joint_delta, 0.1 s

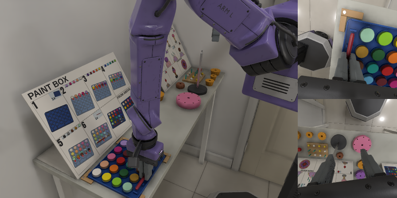R joints 137 43 63 122 -29 -96 67, 384 -127 1089, 0 0 -100, -50 87 0, 60. L joints 150 41 -37 130 -76 -10 -46, 255 451 808, -1 0 -100, 97 26 -1, 8. Torso joints 764. Base. Camera -70 778 1335, 60 -63 -50, -73 -69 0

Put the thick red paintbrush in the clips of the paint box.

L476491508498482522516497 B500500500
